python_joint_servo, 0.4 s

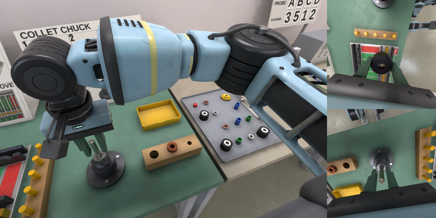R joints 129 5 -88 91 97 -92 87, 456 55 909, 0 0 -100, 0 100 0, 25. L joints 139 59 -86 116 106 -103 141, 444 280 983, 0 0 -100, -99 14 0, 52. Torso joints 326. Base. Camera 217 -28 1230, 67 -24 -70, -34 -94 0
right.servo_j([2.256, 0.084, -1.534, 1.592, 1.693, -1.613, 1.514])
right.gripper.move(0.025)
left.servo_j([2.423, 1.028, -1.495, 2.024, 1.849, -1.790, 2.460])
left.gripper.move(0.052)
torso.move(0.326)
base.move(0.000, 0.000, 0.000)

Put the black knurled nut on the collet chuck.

right.servo_j([2.323, 0.099, -1.461, 1.577, 1.760, -1.693, 1.501])
right.gripper.move(0.034)
left.servo_j([2.424, 1.024, -1.494, 2.022, 1.850, -1.792, 2.463])
left.gripper.move(0.043)
